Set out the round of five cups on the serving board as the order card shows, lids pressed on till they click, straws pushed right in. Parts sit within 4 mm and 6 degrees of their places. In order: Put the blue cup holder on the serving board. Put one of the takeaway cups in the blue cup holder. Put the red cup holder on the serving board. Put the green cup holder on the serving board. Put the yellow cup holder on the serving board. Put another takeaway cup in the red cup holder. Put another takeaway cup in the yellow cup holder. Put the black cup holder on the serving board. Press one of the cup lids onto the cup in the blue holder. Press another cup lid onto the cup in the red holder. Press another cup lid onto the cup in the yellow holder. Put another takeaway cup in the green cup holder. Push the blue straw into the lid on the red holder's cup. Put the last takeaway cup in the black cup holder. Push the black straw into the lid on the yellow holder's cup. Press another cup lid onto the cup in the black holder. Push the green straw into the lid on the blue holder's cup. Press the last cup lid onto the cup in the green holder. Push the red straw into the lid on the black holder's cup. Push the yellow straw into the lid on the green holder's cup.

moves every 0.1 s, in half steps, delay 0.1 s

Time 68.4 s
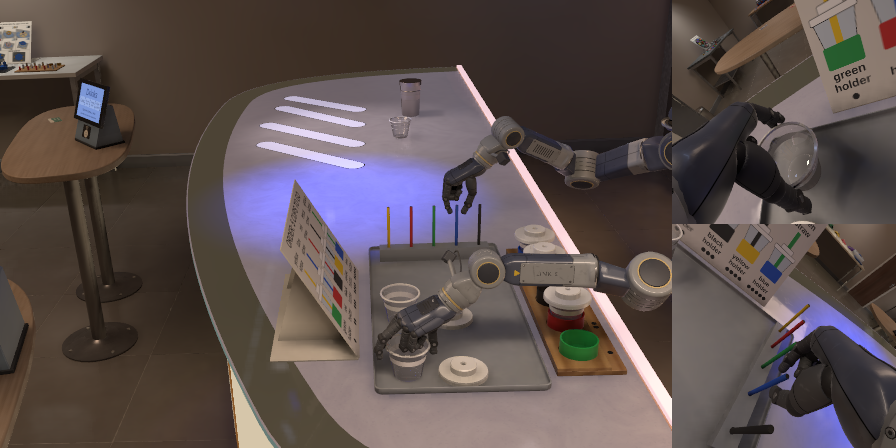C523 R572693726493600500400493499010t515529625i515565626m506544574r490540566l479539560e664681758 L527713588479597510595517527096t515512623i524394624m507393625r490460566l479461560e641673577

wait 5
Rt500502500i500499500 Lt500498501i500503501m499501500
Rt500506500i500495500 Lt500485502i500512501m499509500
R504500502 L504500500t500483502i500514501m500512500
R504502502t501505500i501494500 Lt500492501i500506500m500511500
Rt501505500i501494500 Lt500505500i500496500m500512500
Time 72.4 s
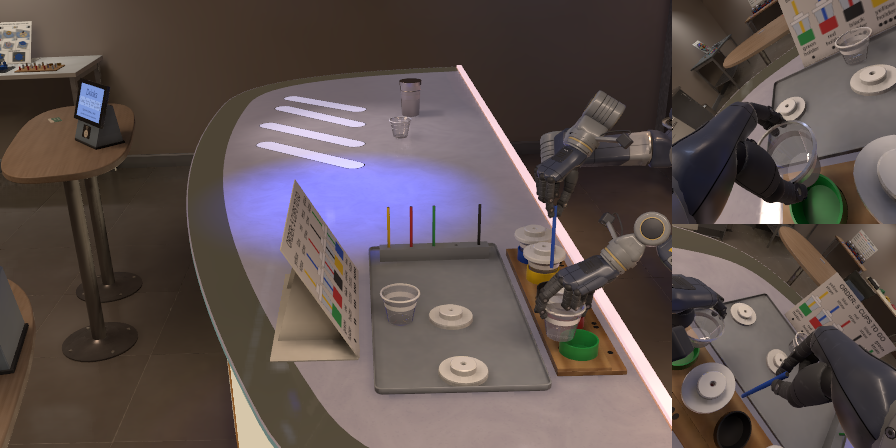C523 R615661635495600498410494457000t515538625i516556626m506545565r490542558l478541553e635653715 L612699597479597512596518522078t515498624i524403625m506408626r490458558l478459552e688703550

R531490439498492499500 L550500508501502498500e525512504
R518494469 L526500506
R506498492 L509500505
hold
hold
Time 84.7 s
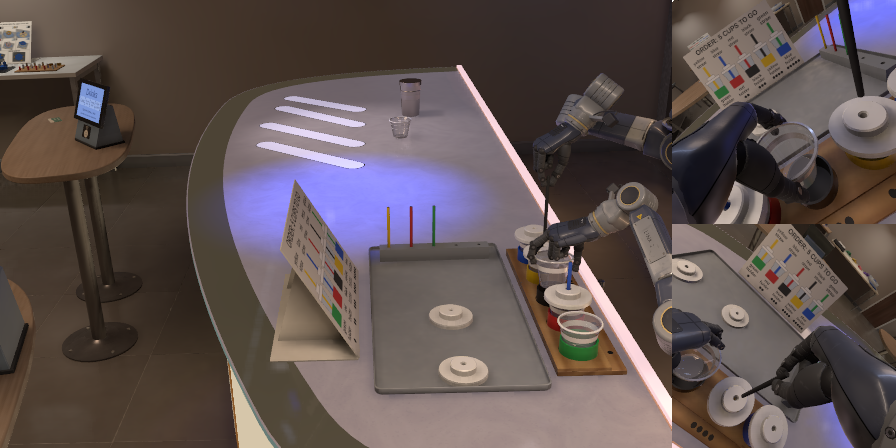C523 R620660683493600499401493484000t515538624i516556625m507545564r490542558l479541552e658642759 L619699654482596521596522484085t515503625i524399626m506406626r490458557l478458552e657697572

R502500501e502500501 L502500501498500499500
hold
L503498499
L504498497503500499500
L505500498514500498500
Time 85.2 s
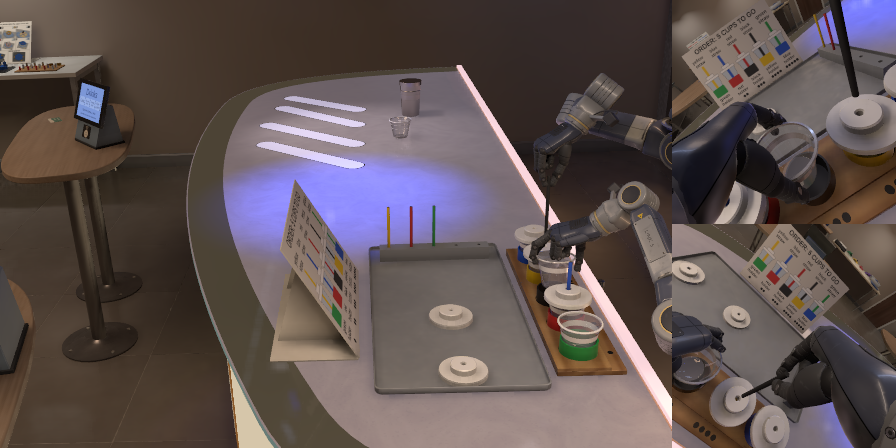C523 R620660683493600498402493484000t515538624i516556625m507545564r490542558l479541552e658642760 L619699654483596521597521484085t515503625i524399626m506406626r490458557l478458552e657697572

L505500498523500498500
hold
L503498499504500500500
hold
hold
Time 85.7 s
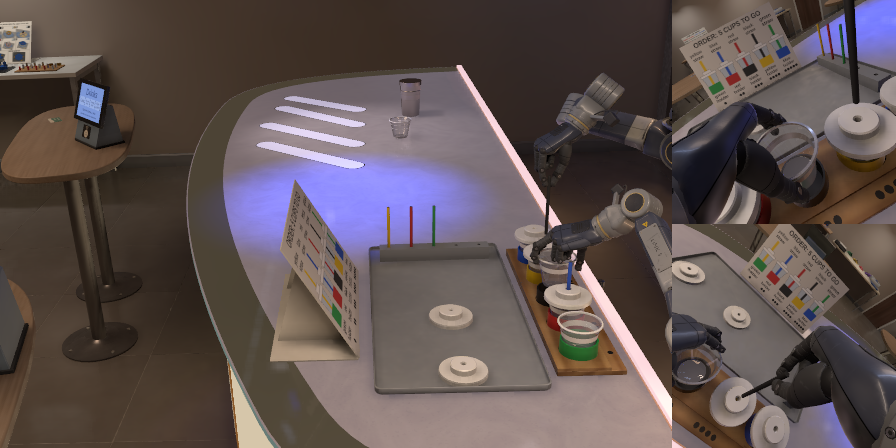C523 R620660683493600498402493484000t515538624i516556625m507545564r490542558l479541552e658642760 L620699654483593532597522487085t515503625i524399626m506406626r490458557l478458552e663702570

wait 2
L502500501
L500500500
hold
Lt500496500i501503500
hold
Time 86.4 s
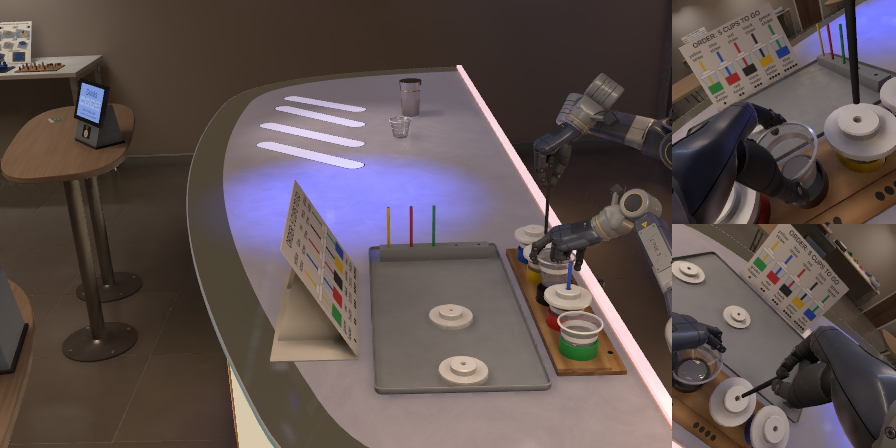C523 R619660683493600498402493484000t515538624i516556625m507545564r490542558l479541552e658642760 L619699654483593532597522487084t515502625i524400626m506406626r490458557l478458552e663702570

hold
R503508499 L503510499t500496500i500504500m500503500
R504524500 L504530500i499504501
R504532500 L503538499t500496500i499504501m500503500
R503530499 L503538499t500495501i499505501m500503500e531518489
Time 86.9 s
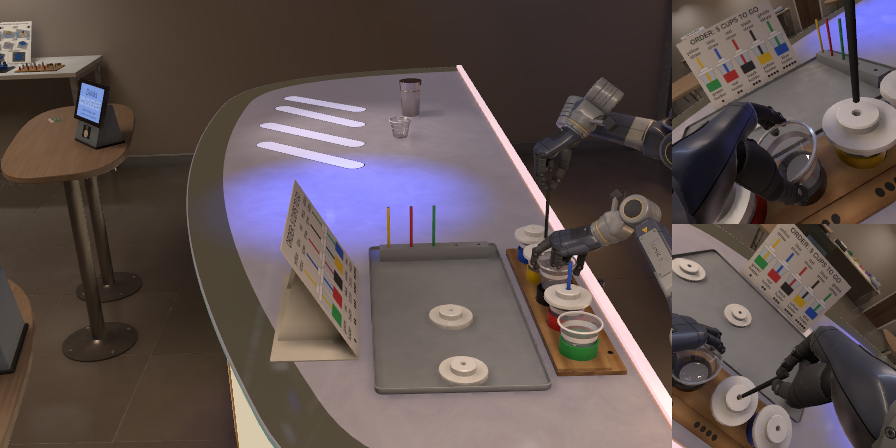C523 R620665683493600498402493484000t515538624i516556625m507545564r490542558l479541552e659645761 L620705654483593531597522487080t515500625i524401626m506408626r490458557l478458552e667705570

R504522497 L503532499m500503500
R504514497 L503524499m500503500
R503508499 L503514499
L503506499
hold
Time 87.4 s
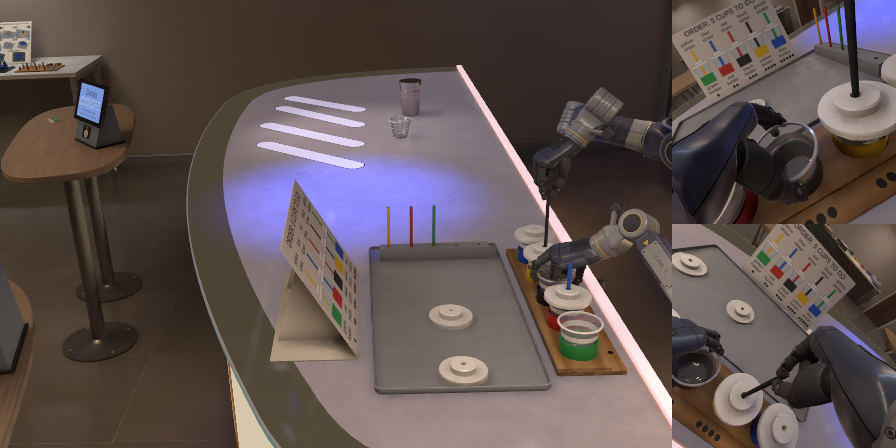C523 R620669683493600498402493484000t515538624i516556625m507545564r490542558l479541552e659647761 L620710654483593532597522487080t515500625i524402626m506409626r490458557l478458552e672708568

hold
hold
R503502499
R503522499
R503544499
R503566499e511538510
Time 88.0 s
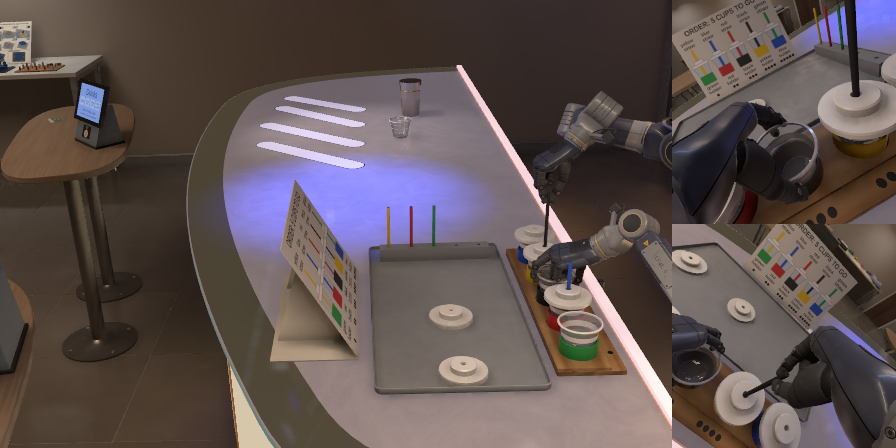C523 R620674683493600498401493484000t515538624i516556625m507545564r490542558l479541552e659650762 L620710654483593532597522487080t515500625i524402626m506409626r490458557l478458552e672708568

R503580499e516540513
R503570499
R503548499
R503526499
hold
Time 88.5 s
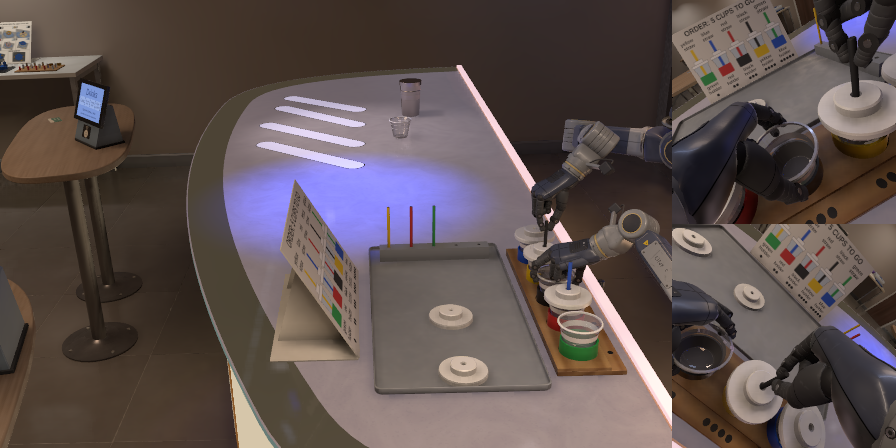C523 R620690683493600498402493484000t515538624i516556625m507545564r490542558l479541552e663659764 L620710654483593531597522487080t515500625i524402626m506409626r490458557l478458552e672707568

hold
R503498499t501505498i501494498 L501498498t500496500i500503500m500502500
R503496499t500502499i500498499 L501496498t500499500i500501500m500501500
Rt500499500i500501500 Lt500501500i500499500m500499500
R503490499t500498500i500502500 L502496501t500503500i500498500m500498500
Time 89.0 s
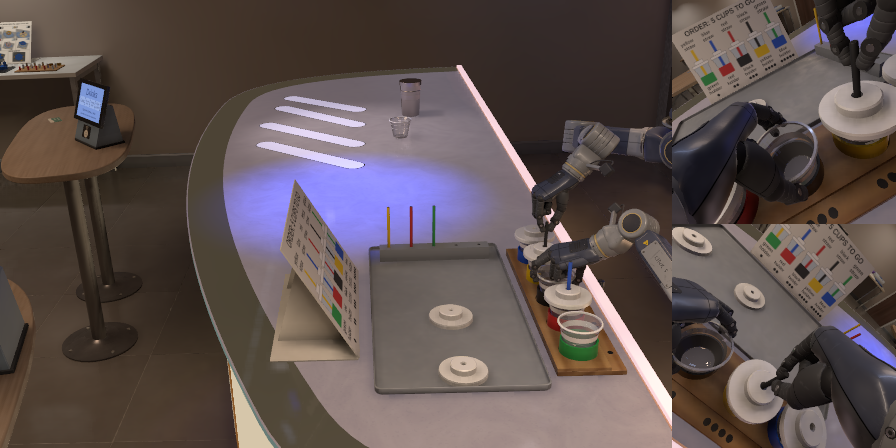C523 R620689683493600498402493484000t515537624i516557625m507545564r490542558l479541552e662659764 L619710654483593531597522487081t515501625i524401625m506409626r490458557l478458552e672707568

R503466499t500497500i500503500 Lt500503501i500499501m500496500
R500442500t500496500i499504500 L503496499t500504500i500496500m500495500
R494442504t500494500i499506500m500500502r500500502l500498502 L504494497t500508499i499495499m500487500r500500503l500501502
R486454511t500495500i499505500m500497505l501498503 L503486499t501508498i499496499r500500504l501502505
R471470521500502500500m500499504r500499506l500499505e506484505 L503460499r500500504
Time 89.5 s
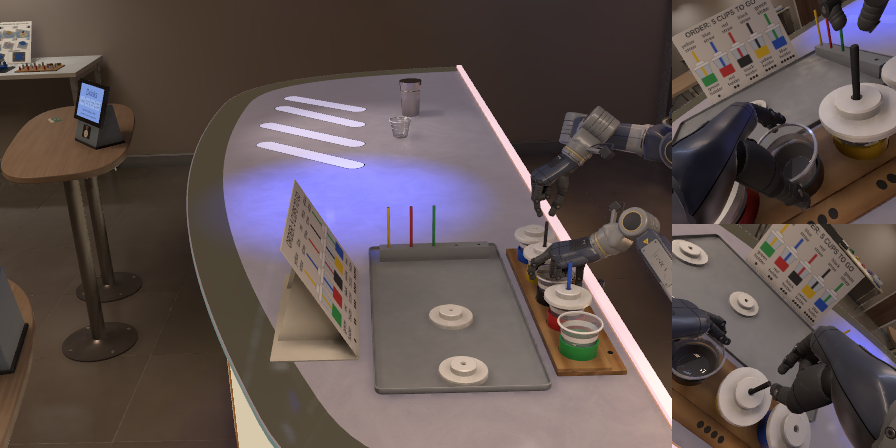C523 R618677684493600498402493484008t515530624i515563625m507544567r490542559l479539554e661653763 L620708654483593532597522487096t515511623i524394624m506396626r490458560l478460555e671707569

R457482532500506500500l500500504e511492510 L500436500t500502500i500499500r500503504l500500503
R446492540500506500500t500499500m499500502r500499505e512504511 L496428500r500502504l500500502
R438502542500506500500m499500502r500500502l500500502e510510507 L487432498498502499500l500500502
R436508546502506501500m500500502r500500501e508516506 L471452494495502497500r500500502
R436510546501506503500m500500502e510512507 L453474492493504496500i500501500
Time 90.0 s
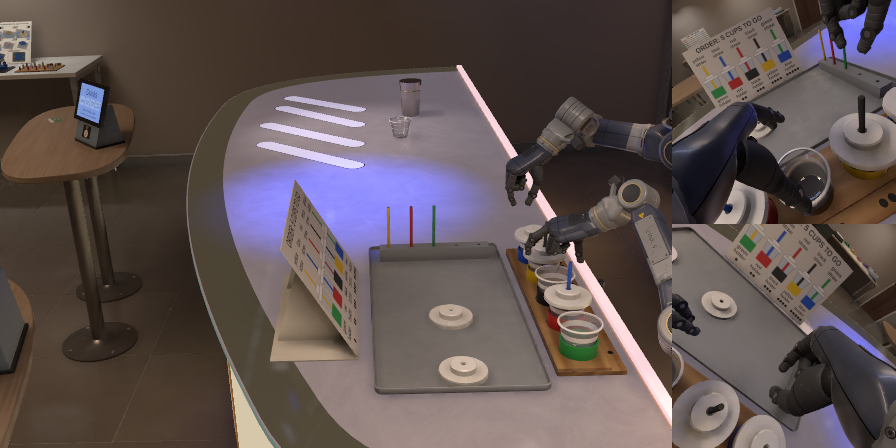C523 R602676695494600499401494489010t515529624i515565625m506543571r490541565l478539559e664654765 L616692654485594530597520486096t515513623i524394624m506394626r490460565l478460559e656696571

R437510544499506502500m500500502 L432498488488504496500l501501501
R438510542499506502500m500500502 L416516484487504495500
R438512542502506501500m500500502 L412530484488504494500
R437510544502506501500 L412532484487504495500e481480502
R437510544499508502500 L413534485487506495500e479476505
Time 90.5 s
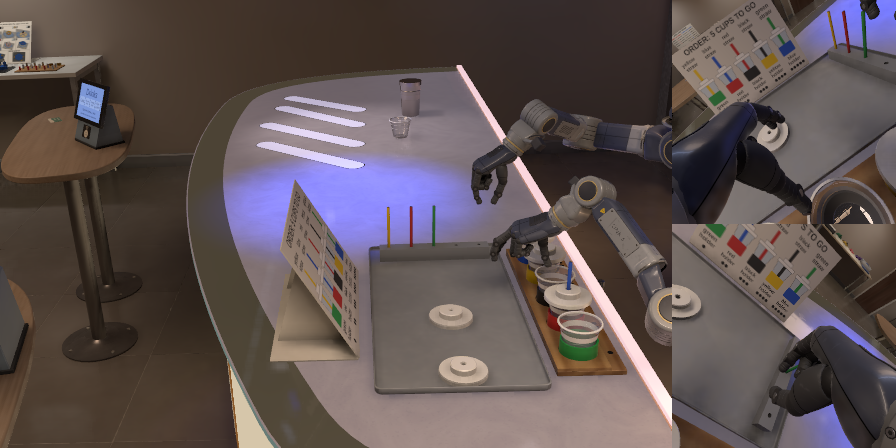C523 R584680708494600500400494495010t515529624i515565625m506543573r490541566l478539559e663657765 L593697650491598518597512479096t515512623i524395624m506394626r490460566l479461560e651688571

R439508545499508502500 L413536485487506495500e478476513
R439508545501506503500 L412536484488504496500e477476519
R438510542501506503500 L413536485487504495500e475474528
R438510542502506501500 L413536485487504495500e473470536
R443508541502506501500 L418538485487504498500
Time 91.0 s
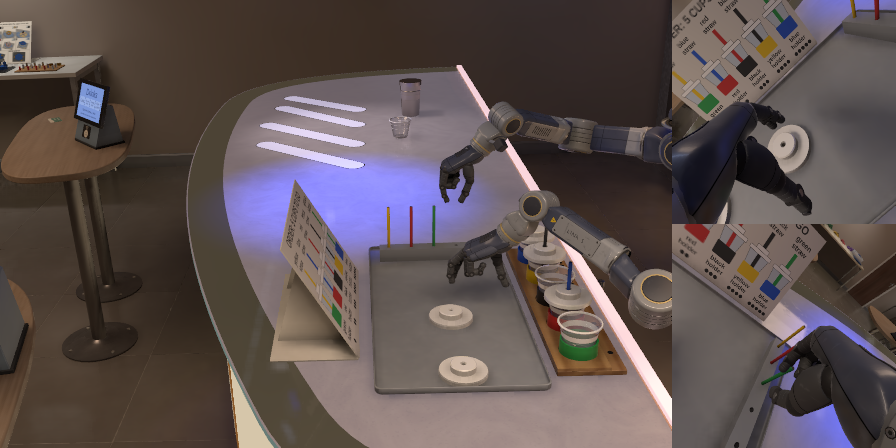C523 R565683720494600500400494501010t515529624i515565625m506543574r490541566l478539559e659657761 L568707645499600506596503473096t515512623i524395624m506394626r490460566l479461560e644681578

R454506533 L435538487489504499500
R468504524499504502500 L455534491492504498500
R486500511 L479518494
R497498501
L504500497
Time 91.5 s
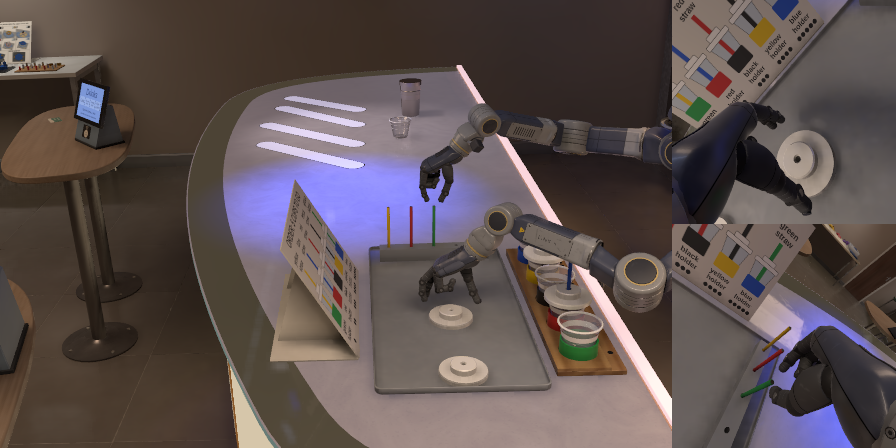C523 R557684726493600500400493504010t515529624i515565625m506543574r490541566l478539559e656657758 L557714643501600500596499471096t515512623i524395624m506394626r490460566l479461560e641678584

R504498497
hold
hold
hold
R503498499
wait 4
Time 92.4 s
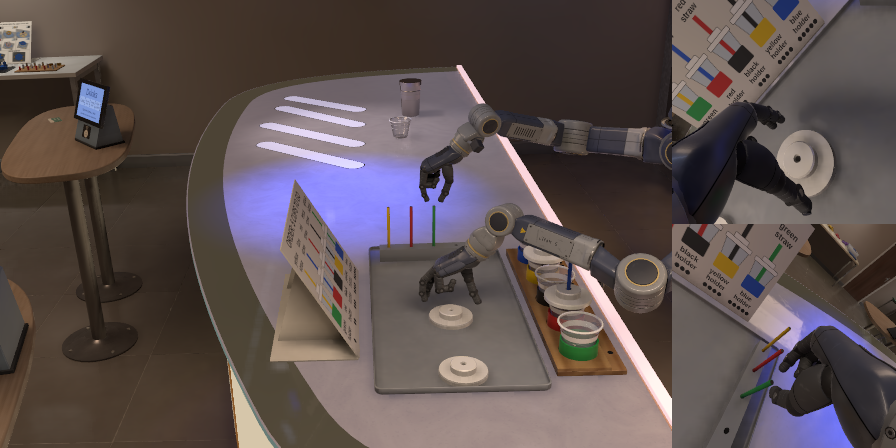C523 R557684726493600500400493504010t515529624i515565625m506543574r490541566l478539559e656657758 L557714643500600500596500471096t515512623i524395624m506394626r490460566l479461560e641678584

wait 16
R501502498 L503500499t500495502i500501501m500501500
R502520496e502502501 L503516499t500487502i500514502m500509500
R504538497502500501500e504512502 L501534498499498502500t500486501i500516501m500512499
R503538499 L501536498t500490500i500511500m501511500
R503530499 L503526499t500499499i500502499m501505500
R503516499 L504514497t500500499m500501500
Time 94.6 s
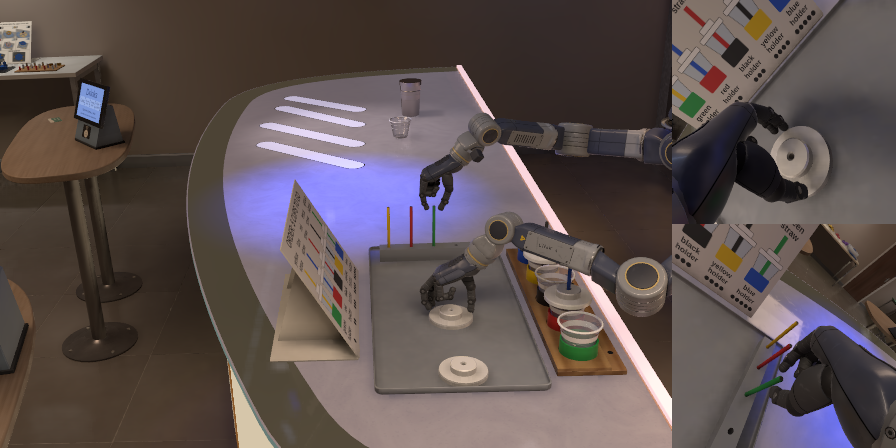C523 R557692726493600501400493504010t515529624i515565625m506543574r490541566l478539559e657660758 L557720643500600500596500472074t515497625i524410625m506406625r490460566l479461560e642681585

Lt500495500i500503500m500503500r500500499l500500499
Lt500499500i500501500r500499500
hold
L503498499i500499500r500500501
Li500499500l500500501
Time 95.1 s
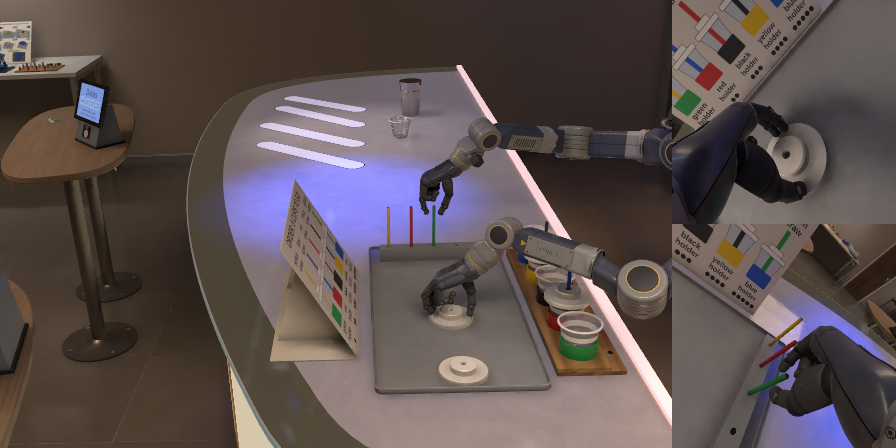C523 R557693726493600501400493504010t515529624i515565625m506543574r490541566l478539559e657661758 L557722643500600500596500472071t515496624i524411625m507410625r490460566l479461559e642682584

Rt500505500i500495500 Lt500491500i500509500m500508500
R504500500 Lt500487500i500512500m500512500
Rt500505500i501494500 L503500499t500488500i500512500m500512500
Rt500504500i501494500 Lt500489500i500512500m500512500
Rt500504500i501495500 Lt500502500i500502500m500509500
R502500496t500504500i500494500 Lt500497499m500500499r500500499l501500499
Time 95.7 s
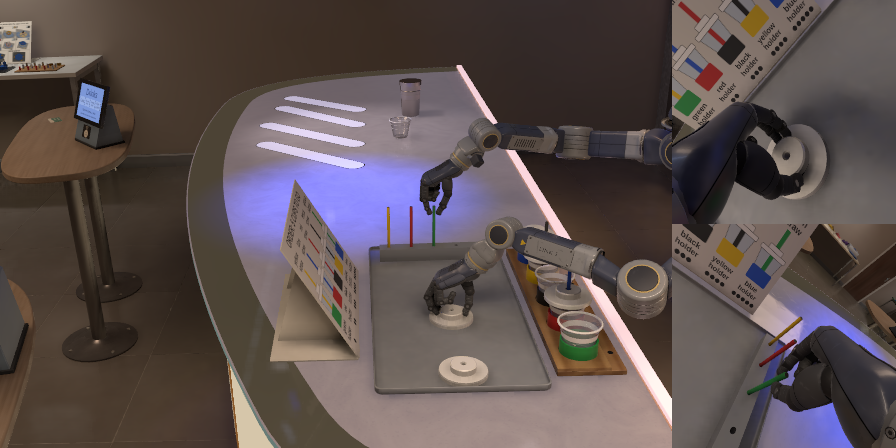C523 R557693726493600501400493504000t515535624i516557626m506543574r490541566l478539559e657661759 L557722643499600500596501471048t515487625i524424626m507424626r490460566l478461560e642682585

Rt500501500i500496500 Lt500492499i500500499m500500498r500500497l501500497
Rt501504499i501495498 Li500501499m500499499
Rt501506498i501493497m500500497r500500497l501500497 Lt500492500i500504500m500503500r500500497l501500497
Rt500509497i501493497 Li499505500m500504500r500500497l501500497
R503498499i501492498m500500497r500500497 Lr500500497
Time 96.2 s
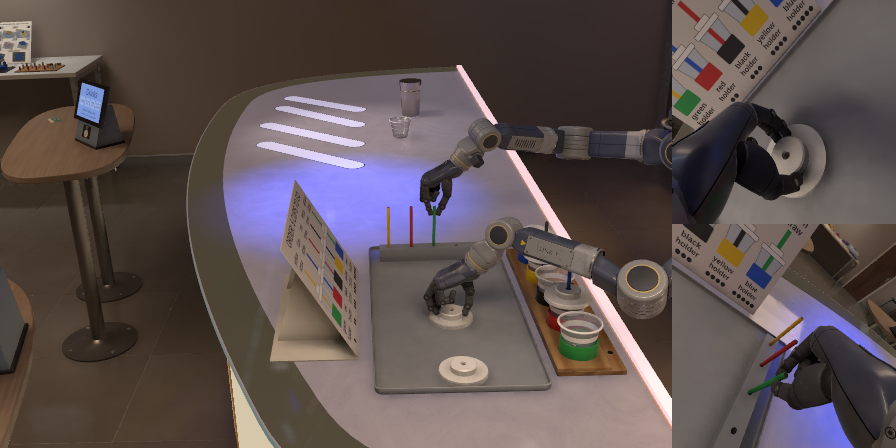C523 R557694726493600501400493504000t515537624i516555626m506543571r490540563l479539557e657661758 L557722643500600500596500472047t515485624i524424625m507422625r490460562l479461556e642682585

R503490499m500500497r500500497l500500498 L504486497t501493499m500504499r500500497l500499498
R503476499t501507498i502491497m500500497l500500498 L505462498l500499498
R504458497m500500497r500500497l500501498 L515442501
R504442497t501508498m500500497l500501498 L534436504r500499498l500499499e495478484
R511436497r499501498 L551440506500502500500e500484478
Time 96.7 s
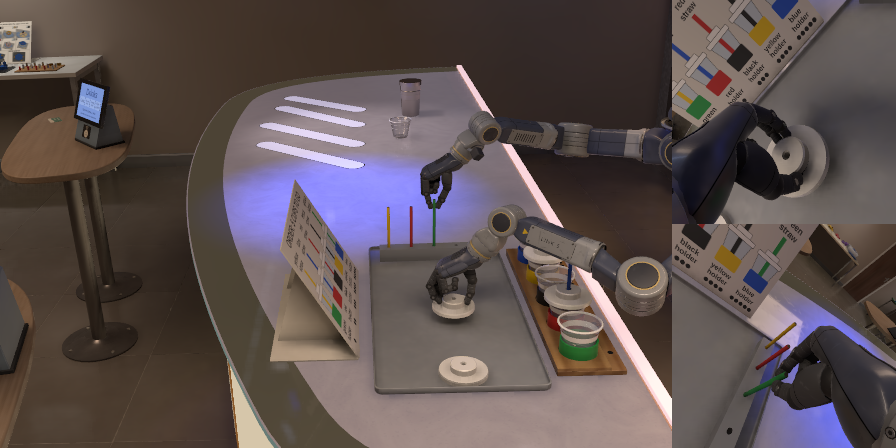C523 R557686726493600501400493504000t515537624i517555626m506543567r491540559l479540554e656657758 L561711644499600500596501472045t515484624i523424625m507423625r490460559l479460553e641678582

R524434492 L567450509e505494478
R547440488m500501499r500501499l500501499 L577458512501502498500r500498499l500499499
R573450481 L581468512501502498500
R588462477e536488532 L584472516501502498500
R596472475e539488533 L585474514501504498500
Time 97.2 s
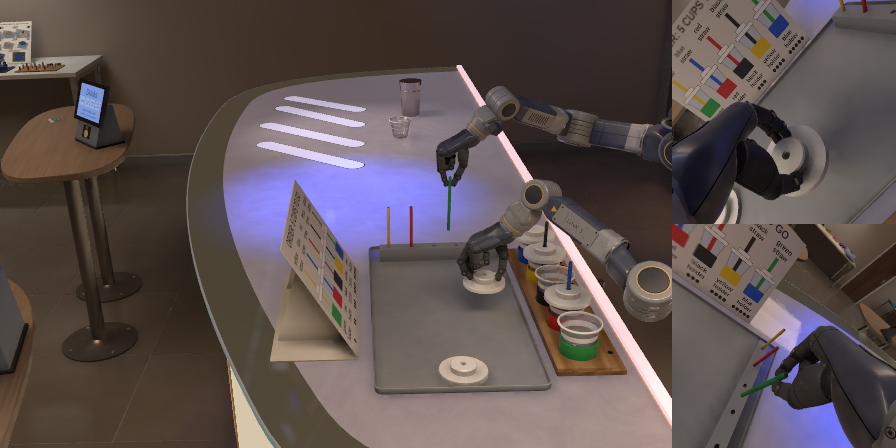C523 R572671723492600501400492504000t515537624i517555626m506544565r490542558l478541552e662651764 L581700647499600500595501470045t515484624i523424625m507424625r490458557l478458552e644679576

R599476474e539490529 L585476514t500493500i500505500m499504500
R599478474499500497500e536494525 L585476514498502499500
R599478474e534492522 L585476514498502499500
R599478474e531490518 L584476516499504497500
R599478474e529486515 L582482515
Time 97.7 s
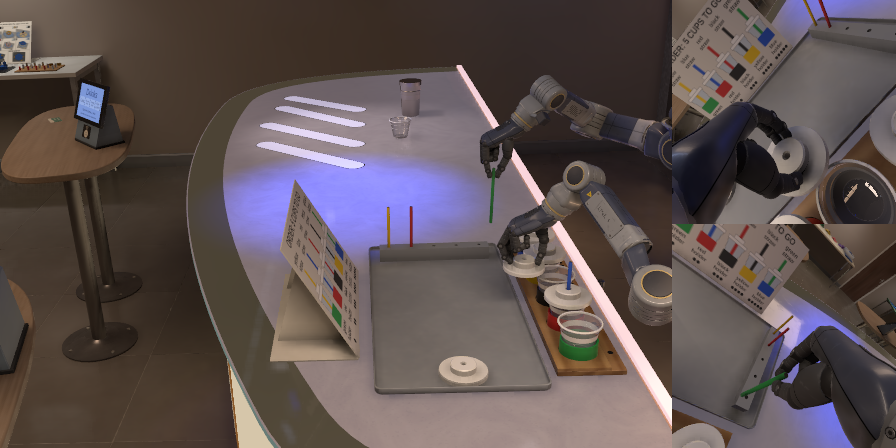C523 R599665716492600501400492504000t515537624i517555626m506544565r490542558l478541552e673649771 L604693652499600500594501467044t515484625i524425626m506425626r490458557l478458552e644680575

R599478474t502508497m500500499r499501499e529484515 L579488513501502498500
R589480476 L564498510
R574484479 L544514507500502500500
R548490484 L525520504
R520496492 L511510501
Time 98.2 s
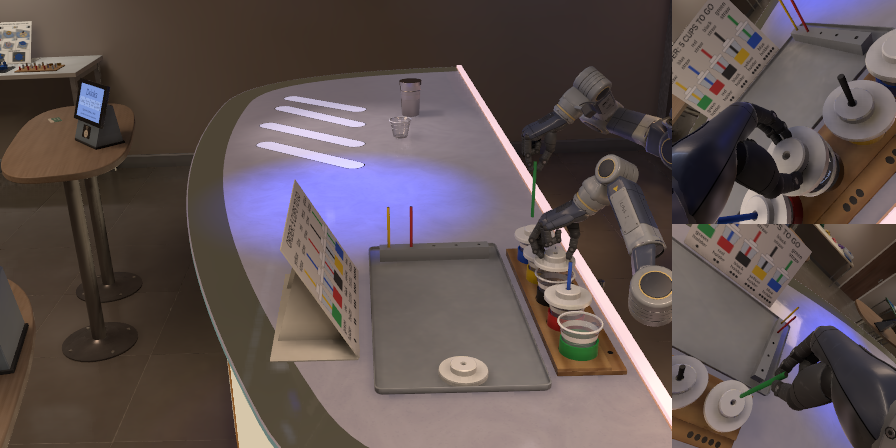C523 R620660711492600501400492504000t515537624i517555626m506544564r489542557l478541552e679646774 L619694654499600500594501466043t515484625i524426626m506425626r490458557l478458552e645682577

hold
hold
R504498497
R504506497 L503504499
R503522499 L503514499
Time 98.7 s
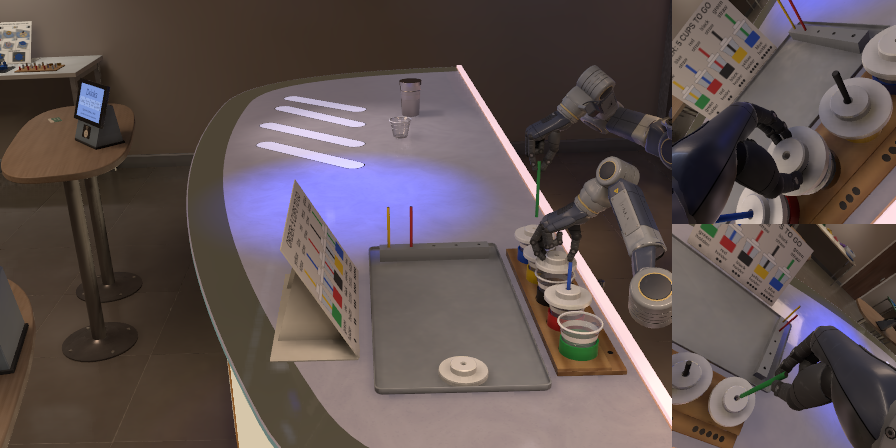C523 R620661711493600501400493504000t515537624i517555626m506544564r489542557l478541552e679646774 L619695655499600500594501466043t515483625i524426626m506425626r490458557l478458552e645683577

R502532501 L501520498
R503530499 L500520500
R503522499 L501518498e504504493
R501514498e505504503 L503514499
R502508496 L504508497500500500500
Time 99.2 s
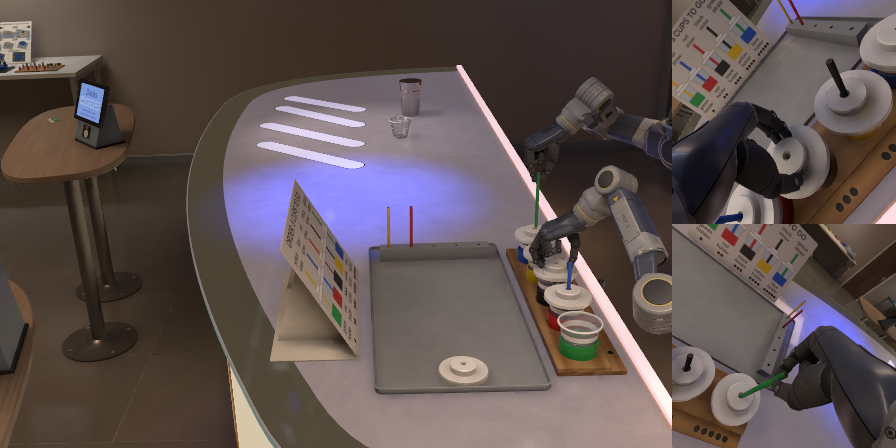C523 R620668711493600500400493504000t515537624i517555626m506544564r489542557l478541552e681651775 L619701655499600500594501466046t515485625i524425626m506424626r490458557l478458552e647685575

L504504497
hold
hold
R503500499t502508498
R503502499 L501502498
R504512497 L501510498
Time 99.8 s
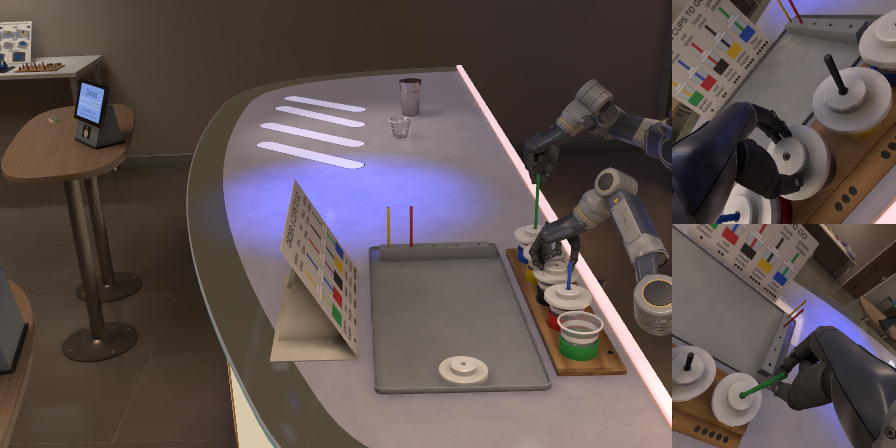C523 R620669711493600501400493504000t516537624i517554626m506544564r489542557l478541552e681651775 L619702655500600500594500466047t515486625i524424626m506424626r490458557l478458552e647686575

R504520497 L503518499
R501524498 L503520499
R500534500 L503524499t500490499i500504499m501503500
R500560500 L501524498t501490499m501504499
R498578499e521548504 L501520498
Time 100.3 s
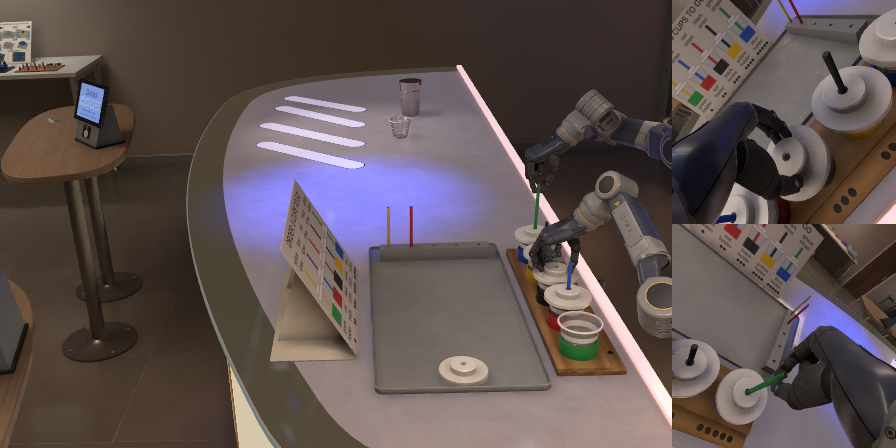C523 R621679711493600501400493504000t516537624i517554626m506544564r489542557l478541552e683658776 L619703655499600501594501466047t515487625i524425625m506424625r490458557l478458552e648687575

R498568499e518538500 L503510499
R501544498e513526500 L504502497
R502518496 L504500497
R504502497
hold
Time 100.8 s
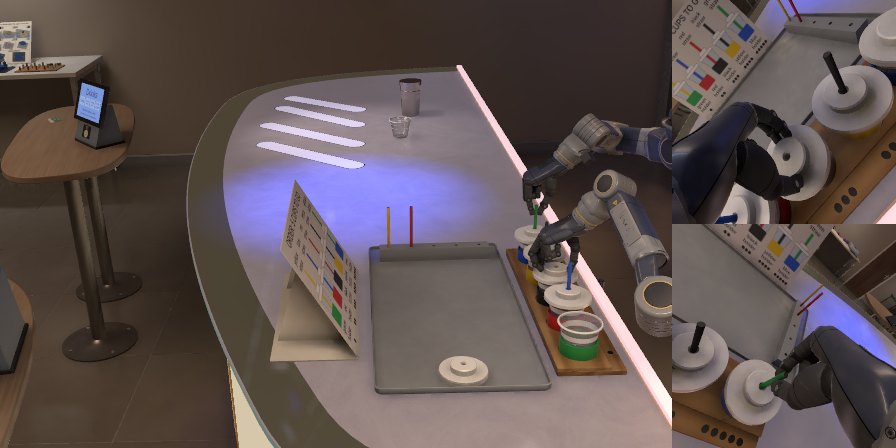C523 R620690711493600501400493504000t516537624i517554626m506544564r489542557l478541552e686664776 L619702655500600500594500466047t515487624i524425625m507424625r490458557l478458552e648686575

hold
R503498499t501505499i500495499 L503500499t500494500i499503500m500503500
R501496498t500501500i500499500 L503498499t500499500i500501500m500501500
R501496498t500499500i500501500 L503496499t500501500i500499500m500499500
R503490499t500498500i500502500 L501494498t500502500i500498500m500498500
R503466499t500497499i500503499 L501482498t500503500i500496500m500496500
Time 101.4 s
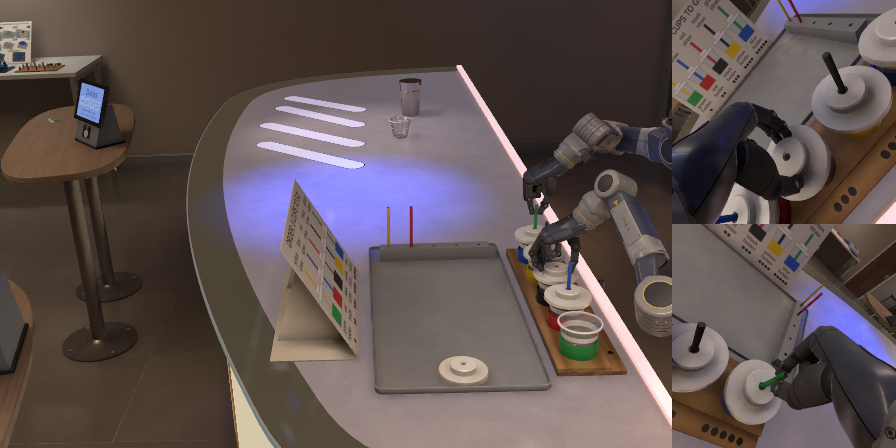C523 R620689711493600501400493504000t515535625i517556626m507544564r489542557l478541552e686663776 L619702655500600500594500466050t515488625i524424626m507423626r490458557l478458552e648686575

R501442498t500495499i499506499m500500501r500500501l500500501 L502468496t500505500i500493500m500494500r500500501l500500501
R491440500t500494500i499508500m500499505r500499504 L493458487500498500500t500509500i500488500m500489500r500501504l500500503
R479450503m500499504l501497503e478468495 L480456474500496500500t500506500l501502505
R453468508r500500504l501498504e475476492 L459474452500494500500r499500504
R433482513i499501500m500500502r500501503l500499502e471484487 L441498434500490500500r499500503l500501502
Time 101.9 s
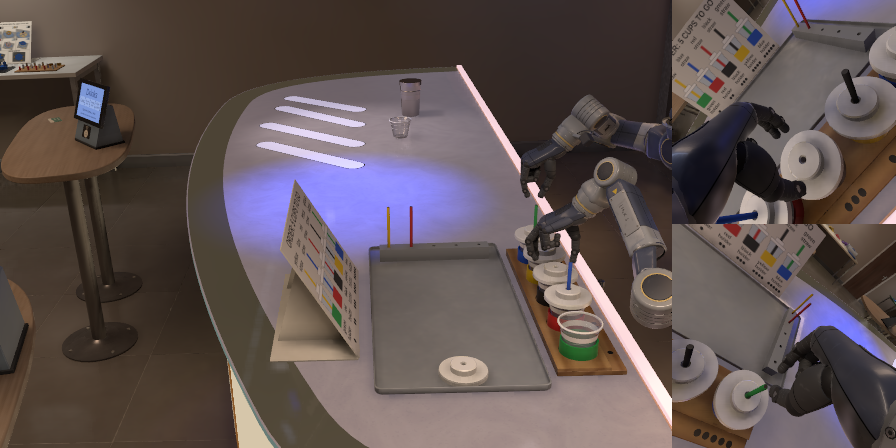C523 R616676712493600501400493504010t515529624i516564626m507543568r490541561l479539555e680655775 L615693651499600500595500468070t515496625i524411626m507411626r490459561l479460556e646681573

R419496513500502500500m500500502r500500502l500500502e465496485 L434514423500488500500r500500502l500500502
R414506515m500500502r500500502l500500502e463500481 L432522423500488500500r500500502
R413510516499502502500m500500502e462504478 L432526423500488500500l500500502
R412512518m500500502r500500501l501500502e463508479 L432528423500488500500
R412514518m500500502r500499501e461504476 L432526423499488502500r500501501l500501501
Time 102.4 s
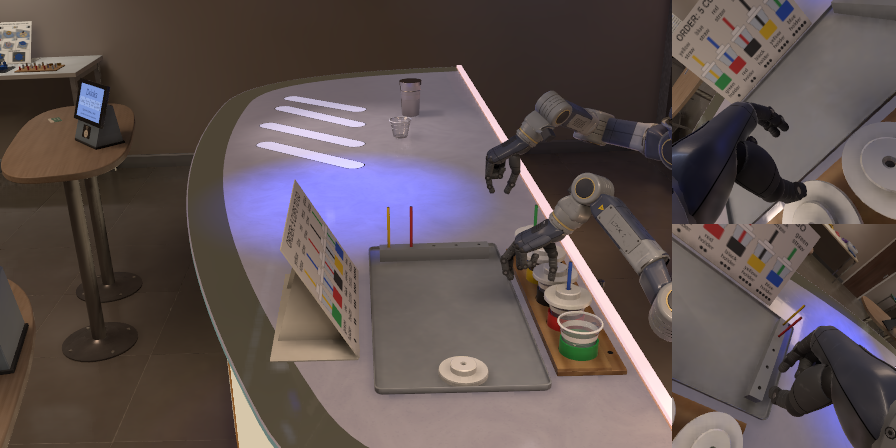C523 R592676716494600500400494506011t515528624i515565626m507543571r490542564l478539558e670655770 L596698630501600500598499478071t515497625i524410626m507410626r490459564l478460559e654685562

R412512518501502503500m500500502e458498472 L432526423501488503500
R412512518m500500502r500499501 L432526423502488501500r500501501
R412512518501502503500m499501502 L432526423500488500500e508496488
R412514518 L433526425499488502500e502490492
R412514518500502500500 L433526425499488502500
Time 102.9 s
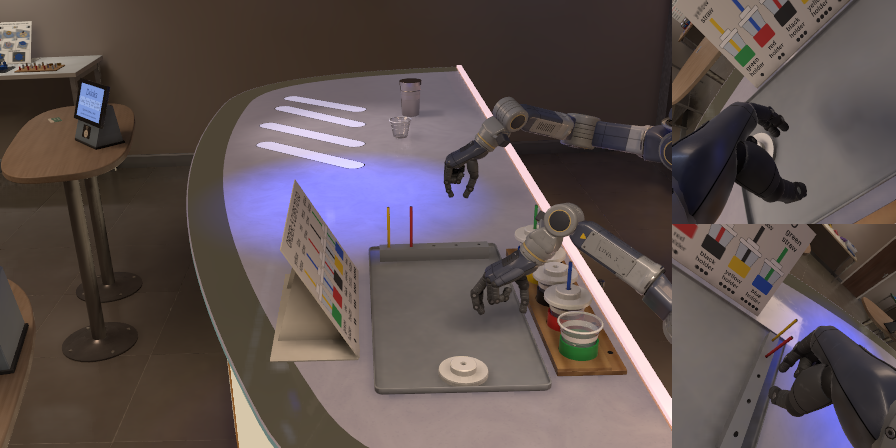C523 R567680721494600500400494507011t515528624i515565626m506543574r490540566l479539559e658654760 L576706608501600500599499490071t515497625i524410626m507410626r490460566l478461560e657684558

R413512516500504500500 L432526423499488502500
R416510515 L433526425499488502500
R430510514 L444520438499490502500
R449506512 L458514454499492502500
R474502507 L478506477
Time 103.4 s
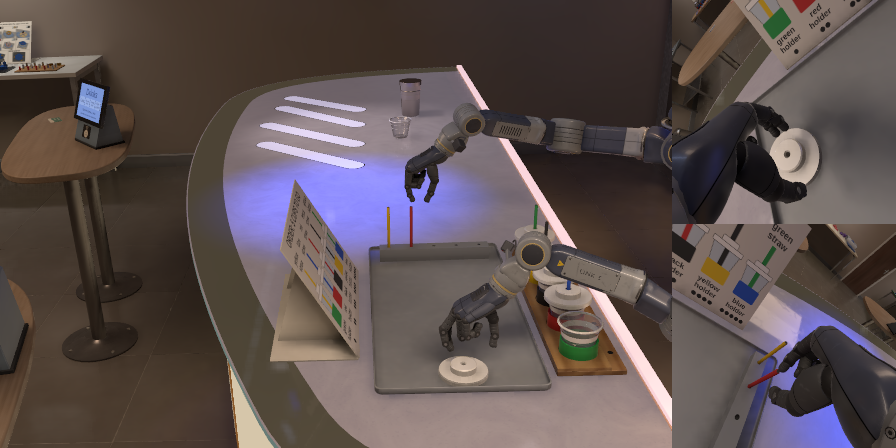C523 R544684725495600500400495508011t515528624i515565626m506544574r490540566l479539559e646653746 L558713589501600500600499500071t515497625i524410626m507410626r490460566l478461560e654682560

L496500494
hold
hold
L502498501
hold
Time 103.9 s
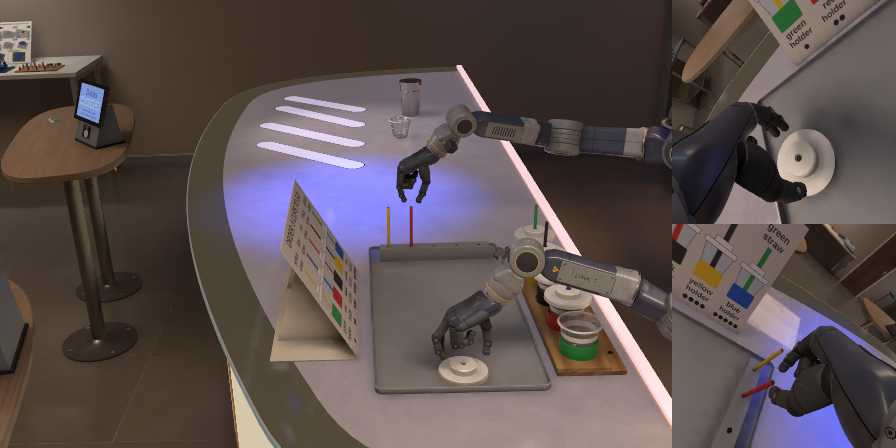C523 R542684726494600500401494508011t515528624i515565626m506544574r490540566l479539559e646653745 L556714587500600500600500501071t515497625i524410626m507410626r490460566l478461560e654682560

hold
L501498503
hold
hold
hold
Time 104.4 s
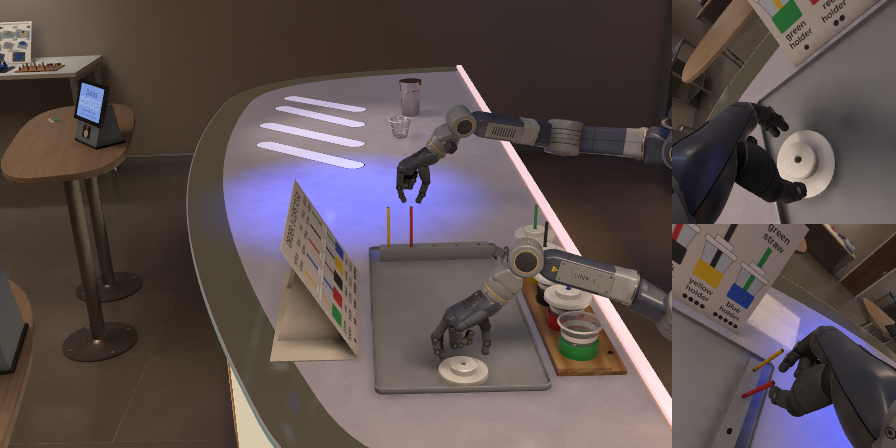C523 R542684726494600500401494508011t515528624i515565626m506544574r490540566l479539559e646653745 L556714587500600500600500501071t515497625i524410626m507410626r490460566l478461560e654681560

R504520502501502503500 L504518500502498501500
R503542504e504520505 L505536498
R503542504e503514504 L504536500
R503530499e501514498 L503526499e502506501
R503516499 L503514499
